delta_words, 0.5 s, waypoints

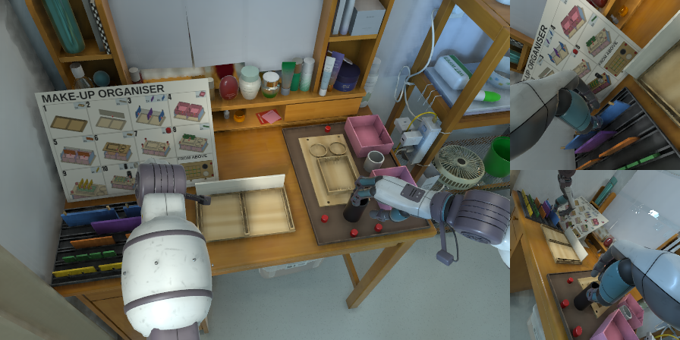R 300 730 455, -22 92 33, -75 -38 55, 30, tips 21 32 153, 30 83 155, 6 83 154. L -238 764 487, -37 93 -5, 16 1 -99, 19, tips 22 -38 153, 30 -78 155, 5 -77 155. Base. Camera 1605, 3 79 61, 100 -4 0

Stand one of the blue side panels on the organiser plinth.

R right 0t500499500i500500500m500500500 L left 2 down 26 near 3 ccw 1 open 1t500499500i500501500m500501500 B500500500
